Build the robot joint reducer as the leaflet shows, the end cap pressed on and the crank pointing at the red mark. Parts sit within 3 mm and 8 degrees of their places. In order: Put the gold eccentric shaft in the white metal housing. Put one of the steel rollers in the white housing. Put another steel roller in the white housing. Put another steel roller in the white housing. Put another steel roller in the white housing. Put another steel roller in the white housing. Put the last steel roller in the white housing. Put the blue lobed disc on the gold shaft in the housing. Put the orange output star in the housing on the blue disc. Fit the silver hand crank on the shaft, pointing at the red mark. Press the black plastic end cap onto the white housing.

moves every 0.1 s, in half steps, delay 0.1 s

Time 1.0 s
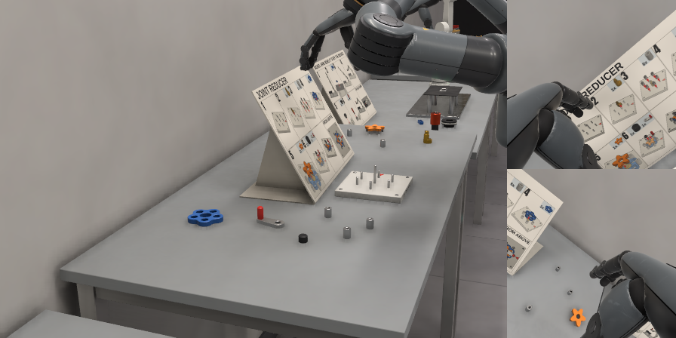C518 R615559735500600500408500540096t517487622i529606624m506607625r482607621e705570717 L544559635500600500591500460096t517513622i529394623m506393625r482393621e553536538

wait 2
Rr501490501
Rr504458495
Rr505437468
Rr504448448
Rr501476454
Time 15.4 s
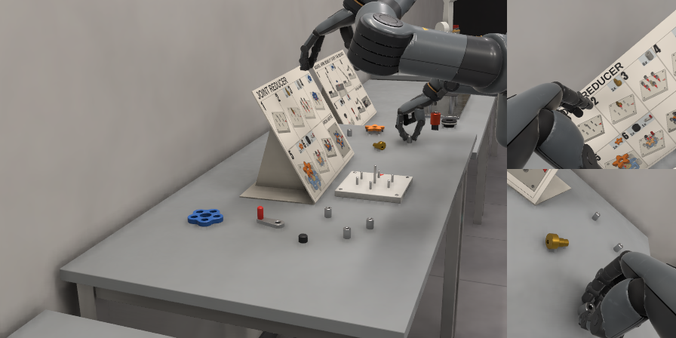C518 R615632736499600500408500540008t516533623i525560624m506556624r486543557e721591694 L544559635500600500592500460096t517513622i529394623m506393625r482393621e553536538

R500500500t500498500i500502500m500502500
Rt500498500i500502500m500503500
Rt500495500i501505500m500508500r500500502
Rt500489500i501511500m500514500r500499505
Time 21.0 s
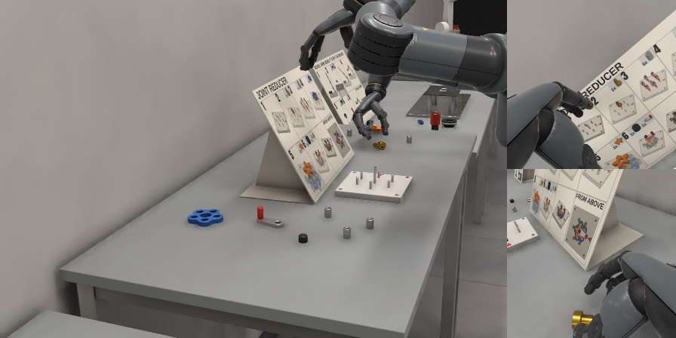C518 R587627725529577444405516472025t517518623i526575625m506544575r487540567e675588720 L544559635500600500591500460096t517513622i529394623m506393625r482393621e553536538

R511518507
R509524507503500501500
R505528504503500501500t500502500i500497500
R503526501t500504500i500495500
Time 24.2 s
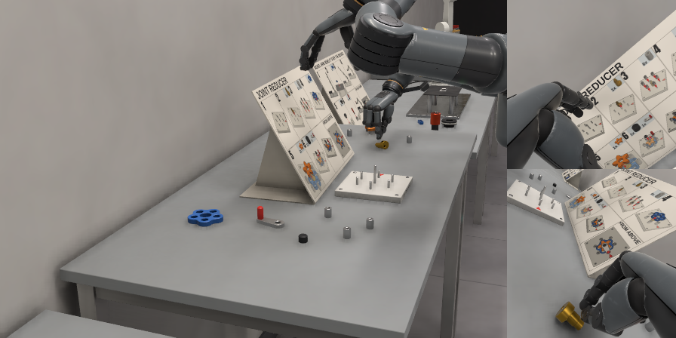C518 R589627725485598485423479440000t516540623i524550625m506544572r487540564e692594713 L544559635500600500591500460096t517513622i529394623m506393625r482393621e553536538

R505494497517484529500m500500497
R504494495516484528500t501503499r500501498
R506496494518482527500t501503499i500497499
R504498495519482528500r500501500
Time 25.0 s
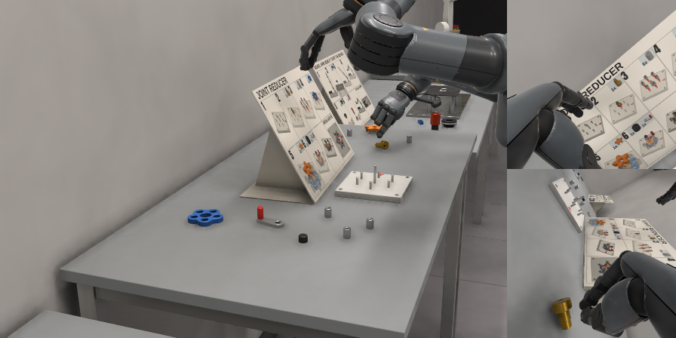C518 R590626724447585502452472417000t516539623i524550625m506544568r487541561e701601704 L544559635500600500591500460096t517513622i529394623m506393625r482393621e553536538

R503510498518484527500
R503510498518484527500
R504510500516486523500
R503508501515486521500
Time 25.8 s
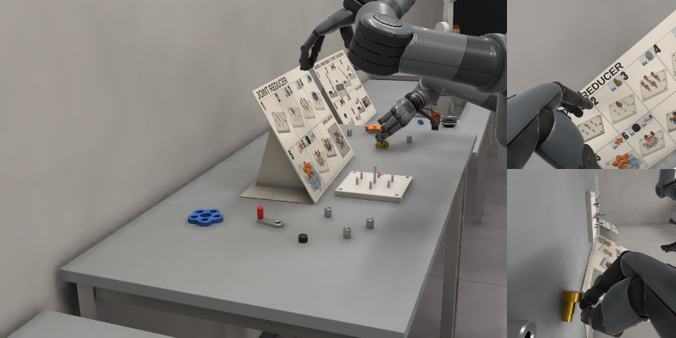C518 R590628724422562505477479405000t516539623i524550625m506544568r487541561e702608695 L544559635500600500591500460096t517513622i529394623m506393625r482393621e553536538

Rt500496500i500504501m500500502r500499501
Rt500485501i501517502m500500505r500499504
R500502500t500479501i502525502m500500506r500499505
Rt500482500i502523499r500500504
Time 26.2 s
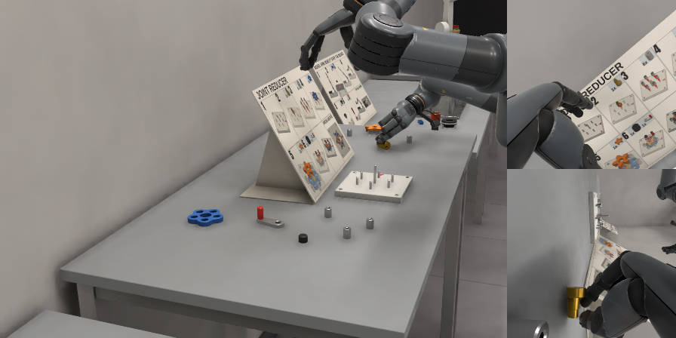C518 R590630724421561505478479405004t516531624i525559626m506544572r487540563e702608694 L544559635500600500591500460096t517513622i529394623m506393625r482393621e553536538

Ri501512499
Ri500503499r500500501
Rt501499500
hold
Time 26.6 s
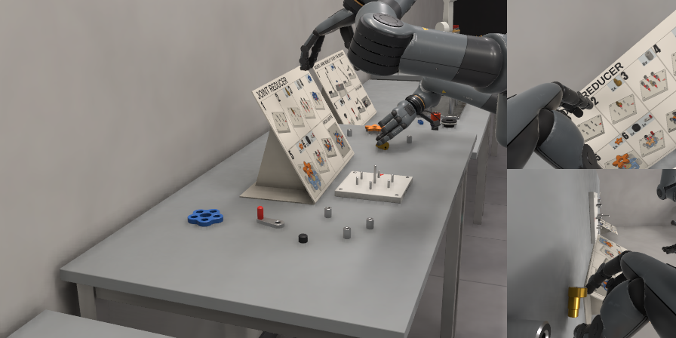C518 R590630724421561505478479405026t516517623i526576625m506544575r487540566e702609694 L544559635500600500592500460096t517513622i529394623m506393625r482393621e553536538

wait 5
R500498500
R500486500
R500474500
R500474500497506499500
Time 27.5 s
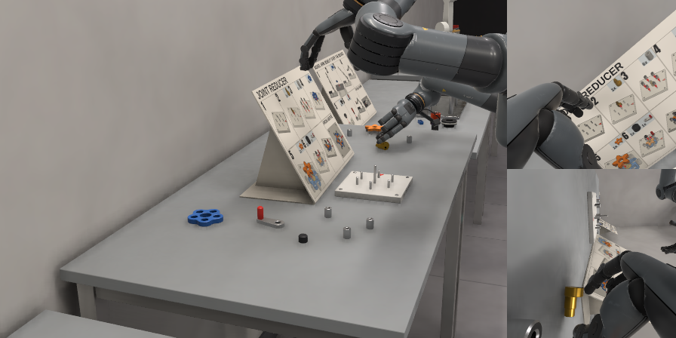C518 R590628724421561505478479405026t517517623i526575625m506544575r487540567e702608694 L544559635500600500591500460096t517513622i529394623m506393625r482393621e553536538

R499478498492516498500
R501480497489524497500
R501482497486528496500e528496484
R501482497485532495500e529494483
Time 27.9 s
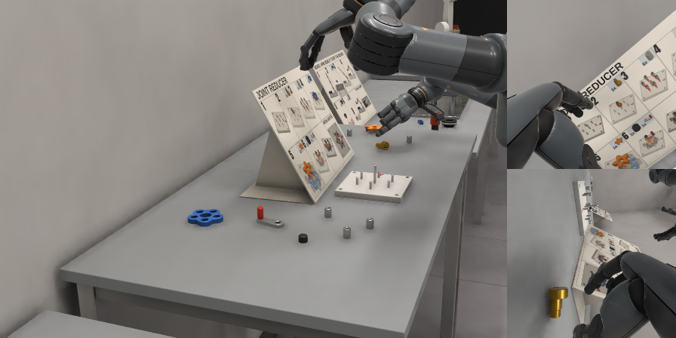C518 R590623724424563511465474410026t517517623i526575625m506544575r487540567e704608693 L544559635500600500592500460096t517513622i529394623m506393625r482393621e553536538

R503482498484534493500
R503482498483534494500
R502482496484536496500
R502482496484534496500
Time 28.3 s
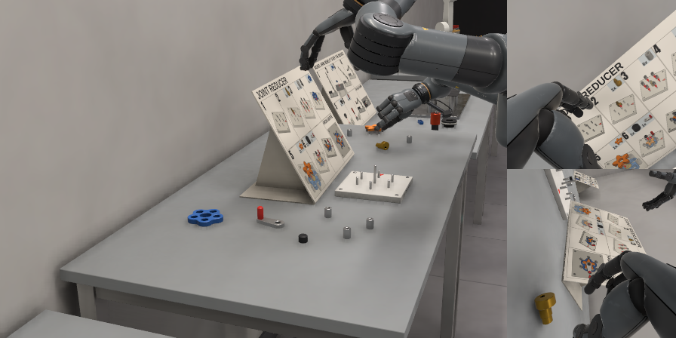C518 R591619724431569521442465426026t517517623i526575625m506544575r487540567e710607689 L544559635500600500591500460096t517513622i529394623m506393625r482393621e553536538

R503482498484532496500
R502484499485530495500
R502486499488528495500
R502488499491522496500
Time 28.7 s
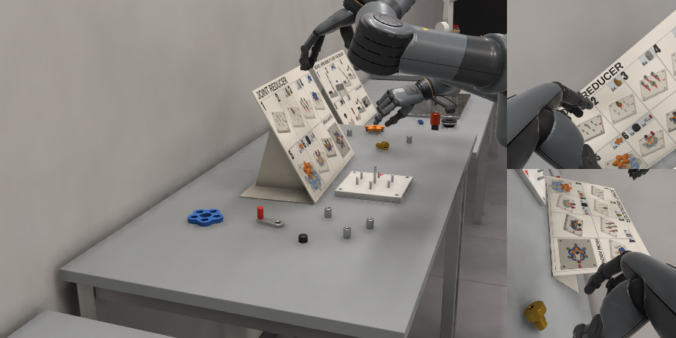C518 R592616724440575528426460446026t517517623i526575625m506544575r487540567e714606686 L544559635500600500591500460096t517513622i529394623m506393625r482393621e553536538

R502490499492518498500
R502494499495512499500
R502496499497508499500
R500498500
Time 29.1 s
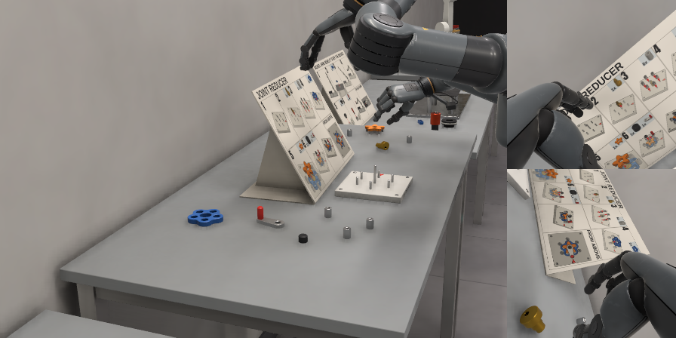C518 R592614724445577531419459457026t517517623i526575625m506544575r487540567e715607683 L544559635500600500591500460096t517513622i529394623m506393625r482393621e553536538

hold
hold
hold
R500500500496500498500
R498502501493500492500
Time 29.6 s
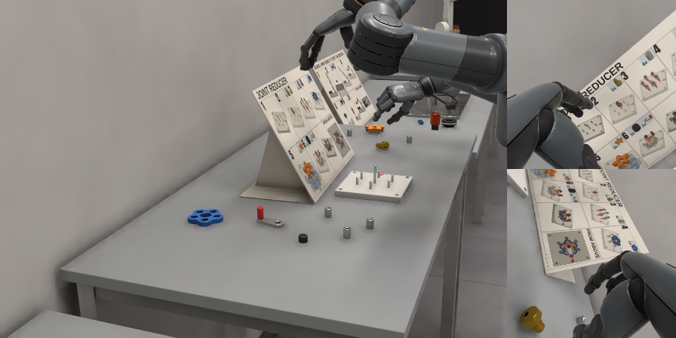C518 R592614724445578531419459458026t517517623i526575625m506544575r487540567e714608683 L544559635500600500591500460096t517513622i529394623m506393625r482393621e553536538

R497504502488500488500
R497506502484498484500
R497506502482498481500
R495506503477500476500
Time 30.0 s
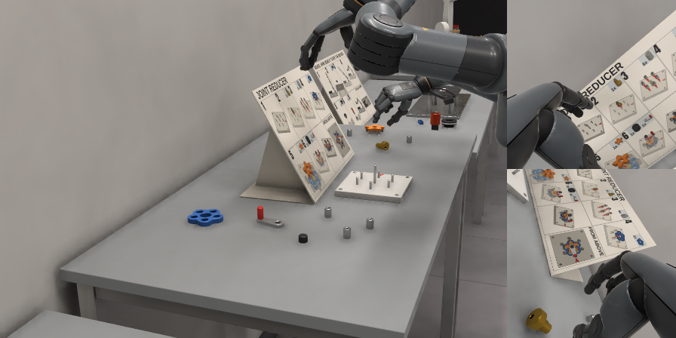C518 R592615724453585522415463461026t517517623i526575625m506544575r487540567e712606688 L544559635500600500591500460096t517513622i529394623m506393625r482393621e553536538

R495508503475500473500
R493510504475498473500
R493510504473498474500
R493508504473500474500
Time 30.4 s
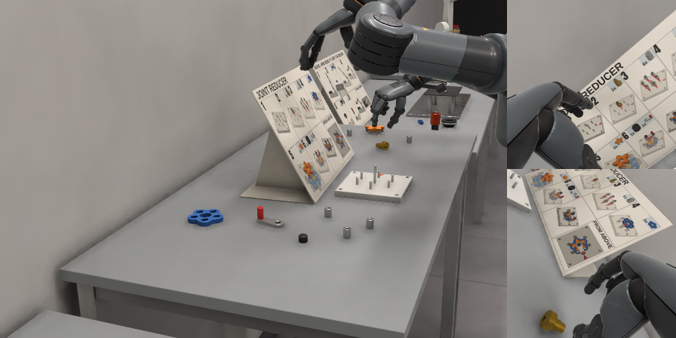C518 R591618724471596505409474466026t517517623i526575625m506544575r487540567e706602698 L544559635500600500592500460096t517513622i529394623m506393625r482393621e553536538

R493510504473500474500
R493510504475498473500
R495512503474498471500
R493512504472498472500
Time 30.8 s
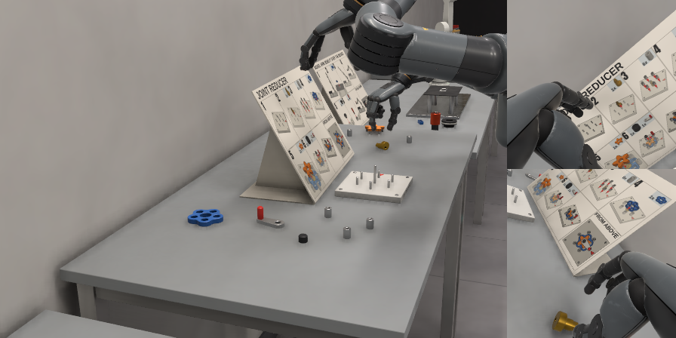C518 R591620724491599485406487469026t517517623i526575625m506544575r487540567e698598707 L544559635500600500592500460096t517513622i529394623m506393625r482393621e553536538

R493512504473498474500
R492512502473500474500
R494514501475500473500
R495514503476498475500
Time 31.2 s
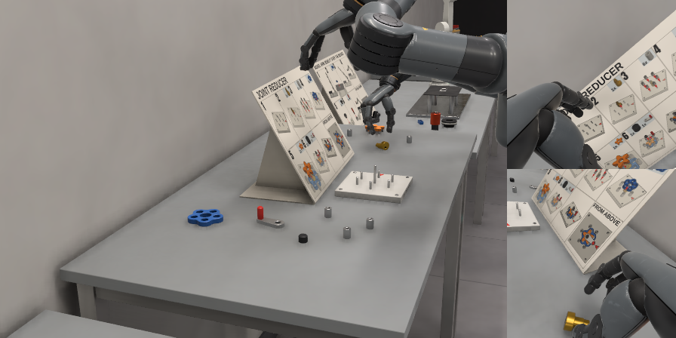C518 R590623724512593465405501470026t517517623i526575625m506544575r487540567e688595714 L544559635500600500592500460096t517513622i529394623m506393625r482393621e553536538

R495512503477498476500
R495510503481500479500
R497510502484500484500
R497508499487500487500
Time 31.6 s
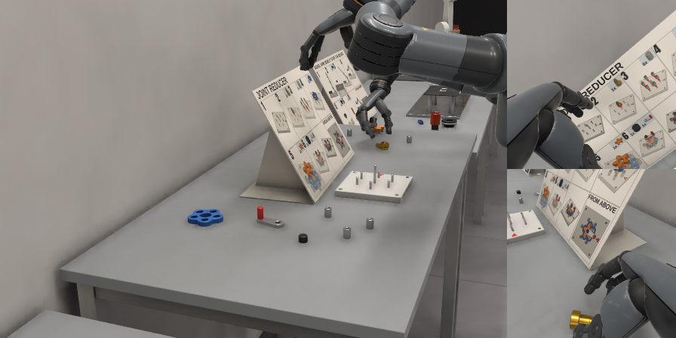C518 R589626724527583451406512468026t517517623i526575625m506544575r487540567e678593717 L544559635500600500592500460096t517513622i529394623m506393625r482393621e553536538

R497506499492500491500
R498502501494500494500
hold
hold
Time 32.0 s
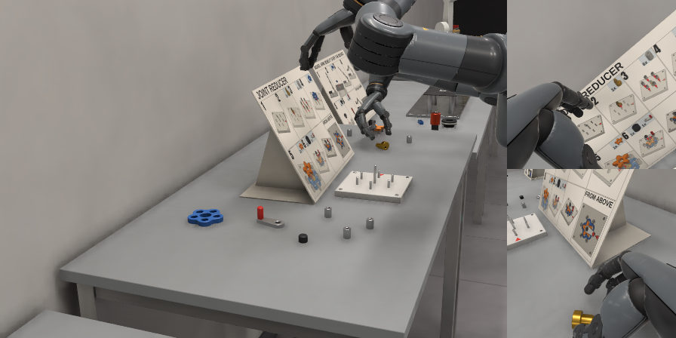C518 R589626724533578446407516467026t517517623i526575625m506544575r487540567e673593717 L544559635500600500591500460096t517513622i529394623m506393625r482393621e553536538

hold
R500512500
R501524502500502500500
R501530502
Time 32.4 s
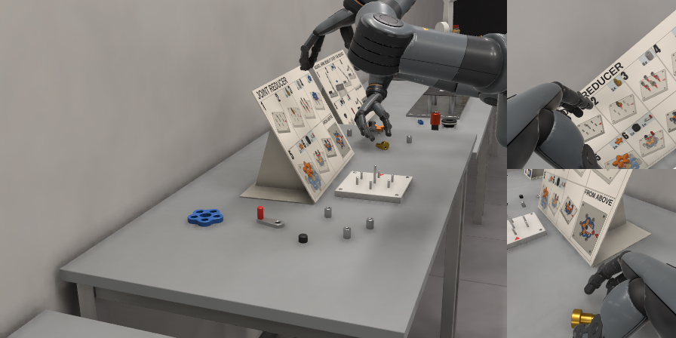C518 R589628724533578446407516467026t517517623i526575625m506544575r487540567e673593717 L544559635500600500591500460096t517513622i529394623m506393625r482393621e553536538

R501532502500502500500t500503500i500496499
R502528499t500505500i499494499
R502520499
R500512500t500504500i500496500
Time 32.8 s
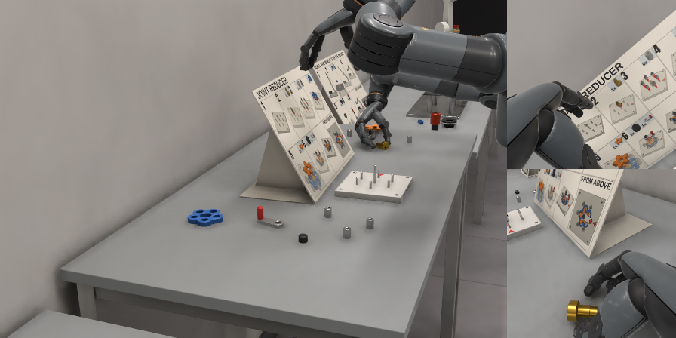C518 R589634724532577445407516468021t517520623i526571624m506544575r487540567e673595716 L544559635500600500591500460096t517513622i529394623m506393625r482393621e553536538

Rt500504500i500497500
hold
Rt500504500i500497500
Rt500504500
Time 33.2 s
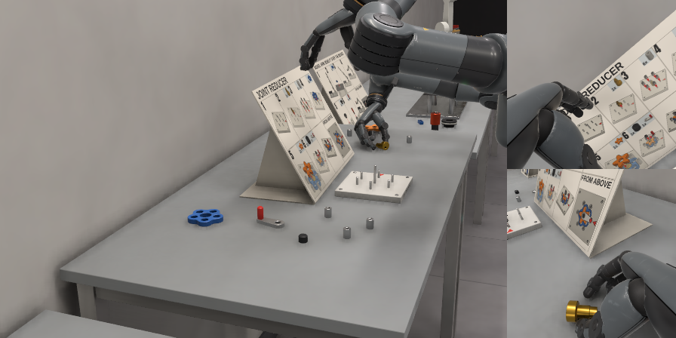C518 R589635724532578445407515468015t517524623i525568624m506544575r487540567e673595716 L544559635500600500592500460096t517513622i529394623m506393625r482393621e553536538

Rt500504500i500497500
Rt500504500i500496500
Rt500504500
Rt500504500i500496500
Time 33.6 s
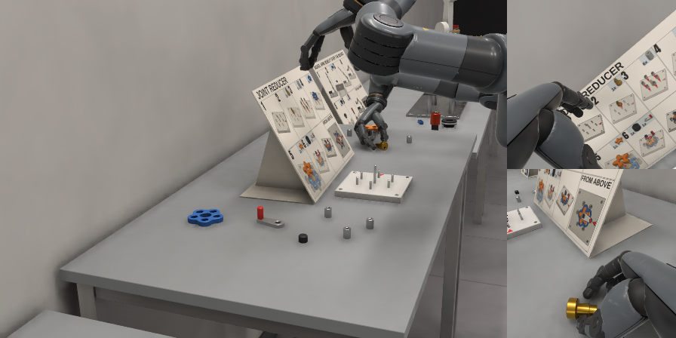C518 R589635724531578445406515468010t517529623i525567625m506544575r487540567e673596716 L544559635500600500592500460096t517513622i529394623m506393625r482393621e553536538

Rt500504500i500495500
Rt500504500i500495500
Rt500504500i500494500
Rt500504500i500494500
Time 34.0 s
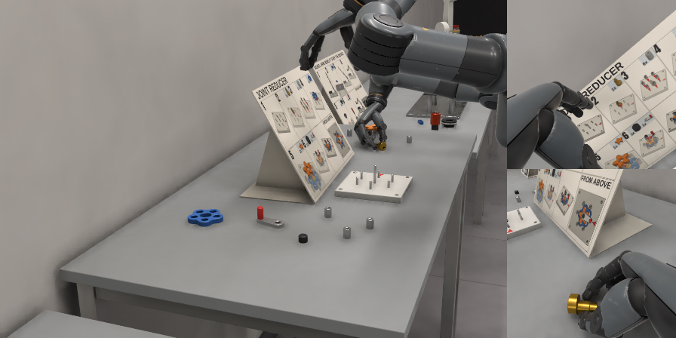C518 R589635724531578445406515468004t517533624i525564625m506544575r487540567e673596716 L544559635500600500592500460096t517513622i529394623m506393625r482393621e553536538

Rt500502499i500496499
R504504500t500508497i499490496m500500498r500500498
R504502500t502514495i499484494m500500497r500500497
R503500501t502517494i499482493m500500497
Rm500500497r500500497
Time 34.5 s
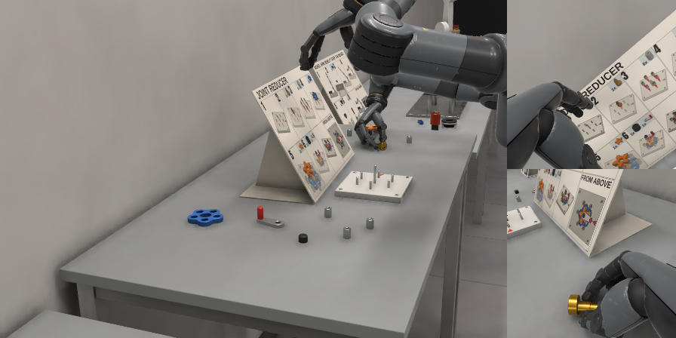C518 R589635724532578445407516468001t517535623i525561625m506544573r487540565e673595716 L544559635500600500591500460096t517513622i529394623m506393625r482393621e553536538

Rt503517494m500500497r500500497
Rm500500497
Rt503514496i499486495m500500497r500500497
Rt503512496i499487495m500500497
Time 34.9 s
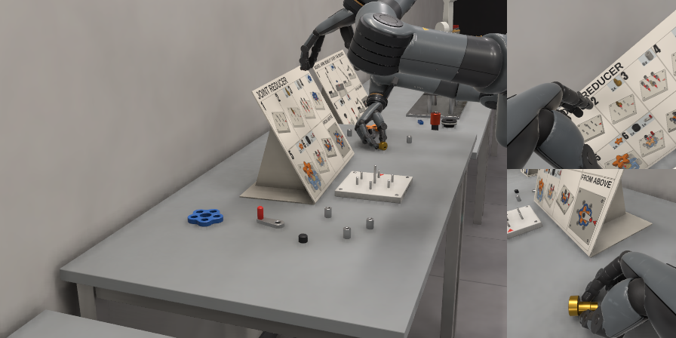C518 R589635724532578446407516468000t516536623i525560625m506544569r487540561e673595716 L544559635500600500591500460096t517513622i529394623m506393625r482393621e553536538

Rt504515495i499485494m500500497r500501497
R500496500t504517494i499483493m500500497
R500490500r500501498
R500486500t503511497i499488496m500501498r500501498
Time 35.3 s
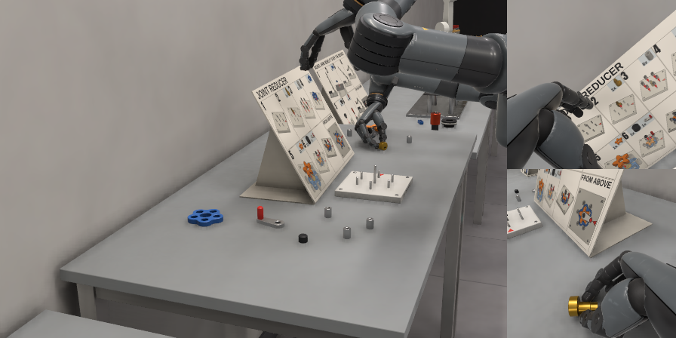C518 R589634724532578446407516468000t515536623i525560625m506544565r487541558e673595716 L544559635500600500591500460096t517513622i529394623m506393625r482393621e553536538

R500484500501500502500t504506498i500493498
R500486500505496509500r500501499
R502490499507492517500t504508498i499492497
R503492498510490522500t503510497i499490496
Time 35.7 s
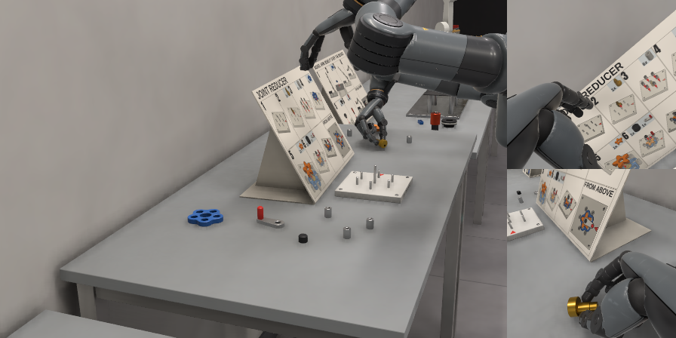C518 R589631724530580448407513467002t517535623i525561625m506545564r486542556e674595716 L544559635500600500592500460096t517513622i529394623m506393625r482393621e553536538

R502492496514488524500t502512497i499488496
R502492496515488526500t503514495i499487495
R503492498515486529500t503516495i499485495
R503492498516486530500t504517494i499483493
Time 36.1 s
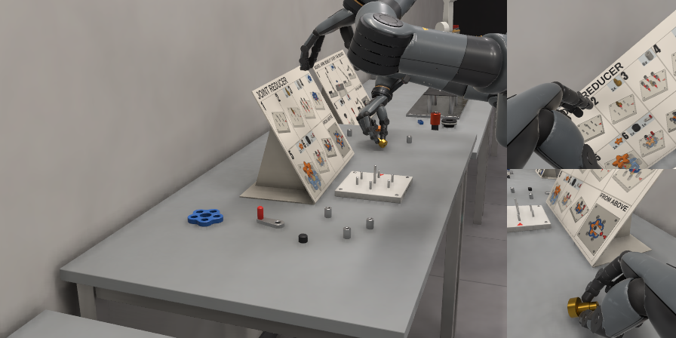C518 R589630724517590459409499459000t516536623i525560625m506545564r486543556e679596715 L544559635500600500592500460096t517513622i529394623m506393625r482393621e553536538

R502492496517486529500
R504492495517486529500
R505494497517484529500t501509496i499491496
R505494497517484529500
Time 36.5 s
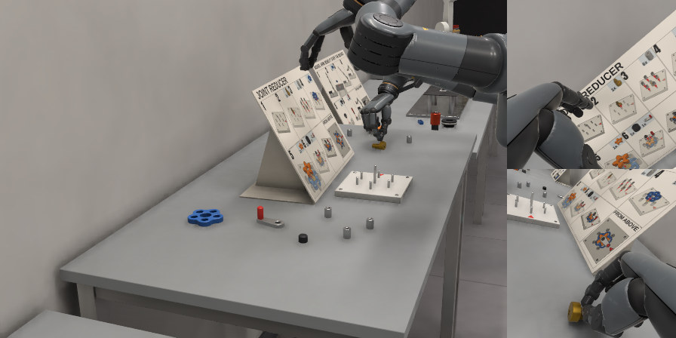C518 R590629724500596472416485448000t517543621i524552622m506545564r486543556e685598712 L544559635500600500591500460096t517513622i529394623m506393625r482393621e553536538

R505494497516486528500t500496503i500504503m500499511r500498511
R505494497515486529500
R505494497516486530500t500498502i500502502
R503496498517486529500t500502501i500497501
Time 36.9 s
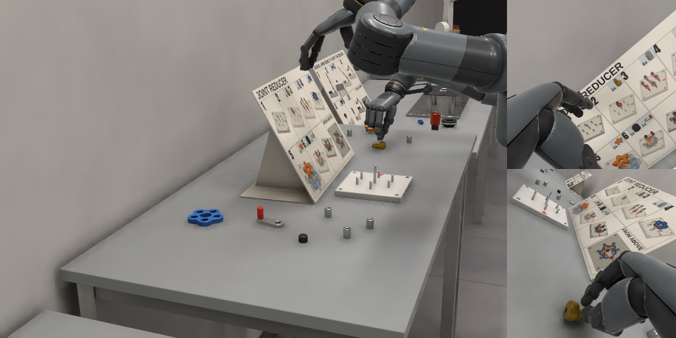C518 R590627724480597483427474437000t517540623i524556625m506544573r487540566e690601708 L544559635500600500591500460096t517513622i529394623m506393625r482393621e553536538

R503496498516486528500t500503500i500496500m500500501
Rt500501500i499495500
R502498499502498503500t501509497i499491496m500500499r500500499
R500500500t502516494i499485493m500500497r500500497
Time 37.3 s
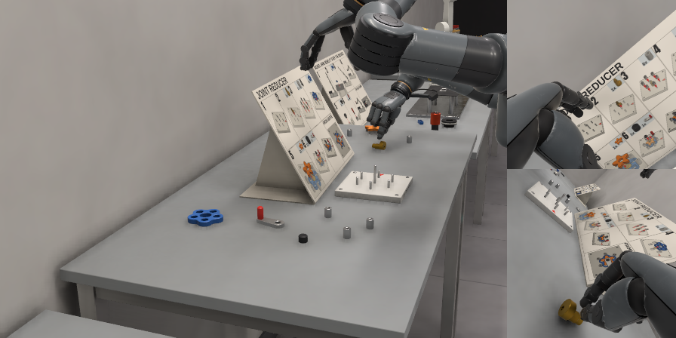C518 R590626724466594490436470430000t517541624i524553625m506544575r487541567e694604704 L544559635500600500591500460096t517513622i529394623m506393625r482393621e553536538

Rt503520492i499482491
R500500500498500497500t502511496i499490495
R500498500498500492500t502490500i501509500m500500501r500500501
R497498499496500486500t501475501i502525501m500500503r500500502
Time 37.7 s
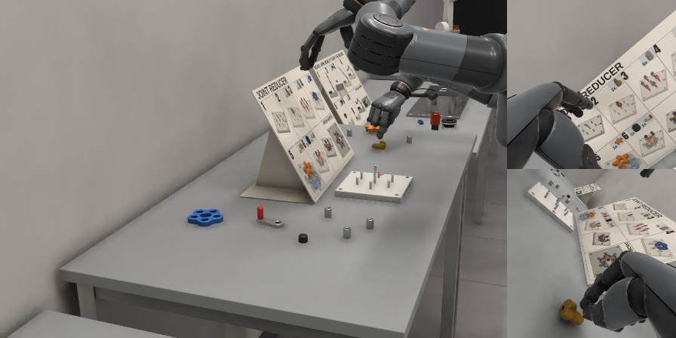C518 R590626724468594489435470430000t515544623i524551624m506544572r487541564e694604704 L544559635500600500591500460096t517513622i529394623m506393625r482393621e553536538

R496498500493500481500t501473501i502527501
R497498499492500475500t500478500
R496496498490500471500
R495496499490500467500i500502500
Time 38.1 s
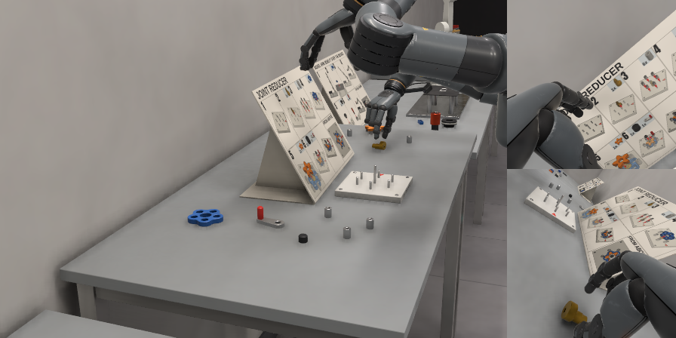C518 R590626724484597485431478431028t516517624i526578625m506544575r487541566e690600709 L544559635500600500591500460096t517513622i529394623m506393625r482393621e553536538

R495496499489500465500t501499500i500499500
R495498499489500465500i500499500
R495500499490500464500
R495500499490500464500
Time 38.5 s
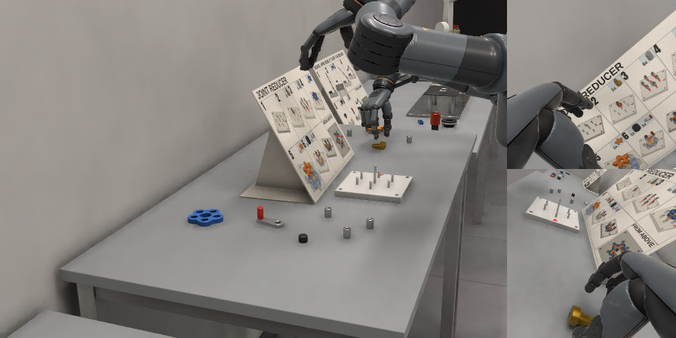C518 R590626723510597476427491432030t517514623i526578625m506544575r487541566e681595715 L544559635500600500592500460096t517513622i529394623m506393625r482393621e553536538

R496500498490502467500
R496500498489502469500
R496500498491500473500e460480512
R496500498493498476500
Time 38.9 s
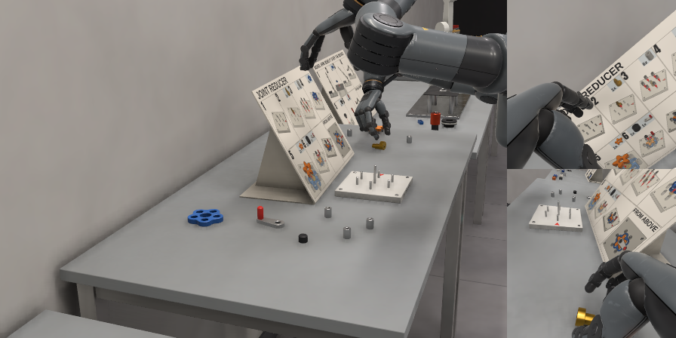C518 R590626722533589469426504433030t517514623i526578625m506544575r487541566e670592718 L544559635500600500592500460096t517513622i529394623m506393625r482393621e553536538

R497500499496500481500e476480510
R497502499496500486500e484480509
R500500500498500492500
R500500500498500497500
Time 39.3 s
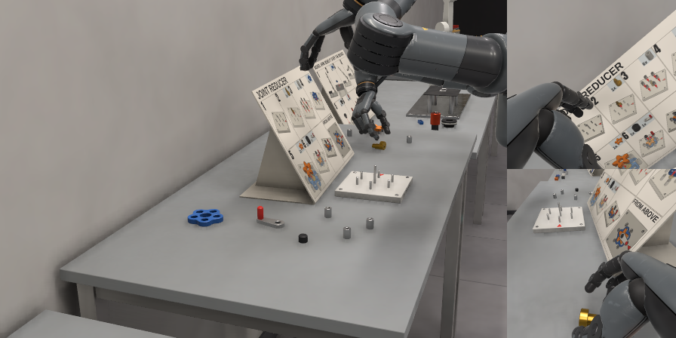C518 R590626722545583466428511432030t517514623i526578625m506544575r487541566e665587720 L544560635500600500592500460096t517513622i529394623m506393625r482393621e553536538

hold
hold
R500510500
R502522499500498500500
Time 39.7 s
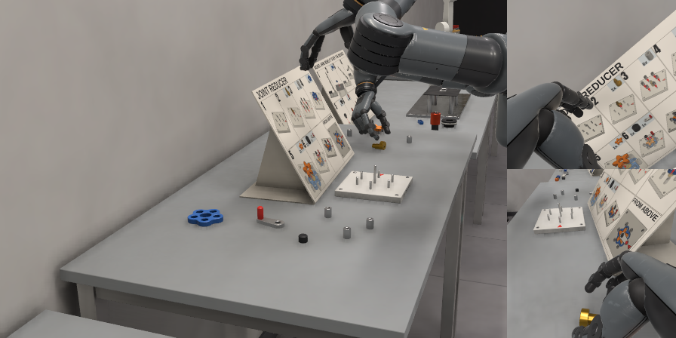C518 R590626722546582465428511432030t517514623i526578625m506544575r487541566e664587720 L544559635500600500591500460096t517513622i529394623m506393625r482393621e553536538

R502530499
R500532500t500503500i500497500
R500526500t500505500i500495500
R500518500i500495500e498498501
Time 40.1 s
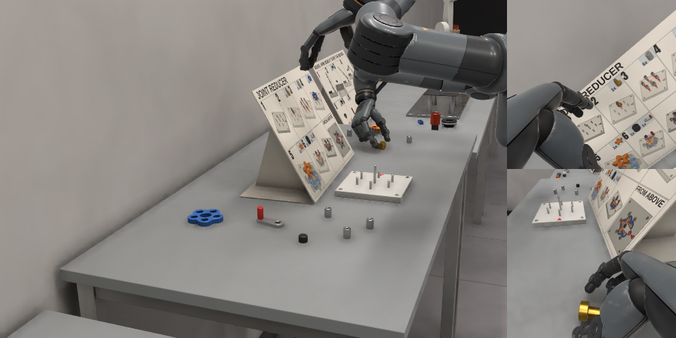C518 R590632722546582466428512431028t517516623i526577625m506544575r487541566e663589719 L544559635500600500591500460096t517513622i529394623m506393625r482393621e553536538

R500510500t500504500i500495500
Rt500503500i500495500
Rt500503500i500495500
Rt500504500i500495500
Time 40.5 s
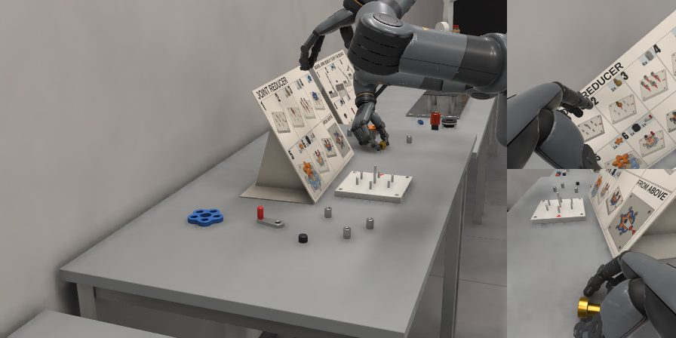C518 R590634722546582466428511431020t517520623i526570625m506544575r487541566e663589719 L544559635500600500591500460096t517513622i529394623m506393625r482393621e553536538

Ri500495500
Rt500504500i500494500
Rt500504500i500494500
Ri499494500
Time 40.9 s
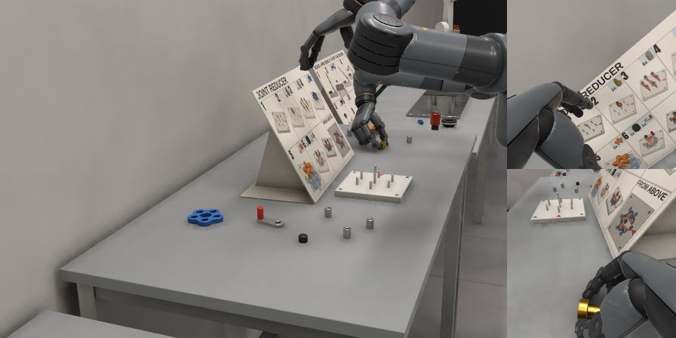C518 R590634722546582466428511431013t517524623i525564625m506544575r487541566e663589719 L544559635500600500592500460096t517513622i529394623m506393625r482393621e553536538

Rt500501500i500497499
Rt500505499i499494498m500500498r500500499
Rt501510498i499491496m500500497r500500497
Rt501511498i499490497
